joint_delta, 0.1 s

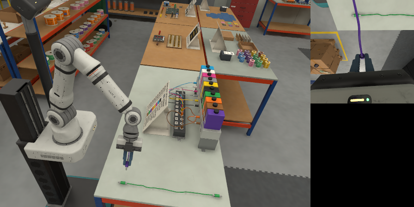R joints 17 13 122 -35 46 -85, 446 -214 254, -5 -41 -91, 100 3 -7, 13. Torso joints 604. Base. Camera 568 -785 1066, -2 78 -62, 99 8 7

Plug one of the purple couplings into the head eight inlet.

R532499441569535392487 B500500500
